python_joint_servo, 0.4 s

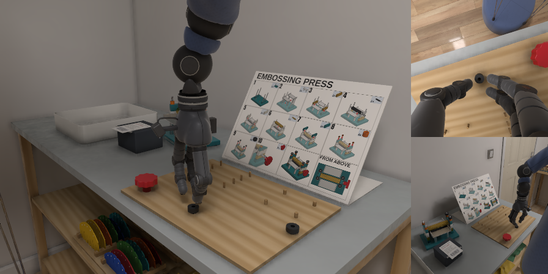R joints 81 65 -124 118 -53 -22 62, 497 -425 65, 0 0 -100, 27 96 0, 28, tips 0 -26 177, 15 25 178, -15 25 178. Torso joints 929. Base. Camera 107 -975 389, 58 76 -29, 79 -61 0
arm.servo_j([1.415, 1.137, -2.162, 2.053, -0.922, -0.379, 1.084])
arm.gripper.move(0.028)
arm.move_thumb(0.000, -0.026, 0.177)
arm.move_index(0.015, 0.025, 0.178)
arm.move_middle(-0.015, 0.025, 0.178)
torso.move(0.929)
base.move(0.000, 0.000, 0.000)

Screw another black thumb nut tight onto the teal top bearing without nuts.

arm.servo_j([1.382, 1.117, -2.162, 2.020, -0.899, -0.385, 1.072])
arm.gripper.move(0.029)
